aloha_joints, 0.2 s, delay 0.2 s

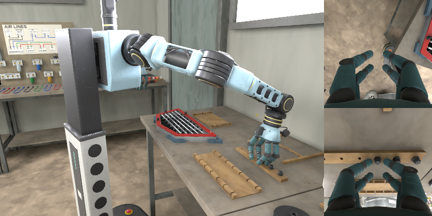R joints 38 80 -63 72 -87 79 -81, 338 -560 34, -24 9 -97, -34 -94 0, 22, tips 18 -19 131, 19 19 131, -19 19 131, -19 -19 131. L joints 79 79 -86 120 -95 85 -49, 398 321 163, 0 0 -100, 0 -100 0, 20, tips 19 18 131, 19 -18 131, -19 -18 131, -19 18 131. Torso joints 738. Base. Camera -405 -937 467, 59 76 -29, 79 -62 -2
[1.383, 1.376, -1.507, 2.090, -1.662, 1.484, -0.854, 0.18, 0.019, 0.018, 0.131, 0.019, -0.018, 0.131, -0.019, -0.018, 0.131, -0.019, 0.018, 0.131, 0.666, 1.399, -1.097, 1.252, -1.525, 1.383, -1.417, 0.19, 0.018, -0.019, 0.131, 0.019, 0.019, 0.131, -0.019, 0.019, 0.131, -0.019, -0.019, 0.131, 0.738, 0.000, 0.000, 0.000]

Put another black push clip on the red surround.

[1.383, 1.375, -1.507, 2.090, -1.662, 1.484, -0.854, 0.18, 0.018, 0.019, 0.131, 0.019, -0.019, 0.131, -0.019, -0.018, 0.131, -0.019, 0.019, 0.131, 0.666, 1.399, -1.097, 1.252, -1.525, 1.383, -1.417, 0.09, 0.018, -0.011, 0.131, 0.019, 0.014, 0.131, -0.019, 0.012, 0.131, -0.019, -0.014, 0.131, 0.738, 0.000, 0.000, 0.000]
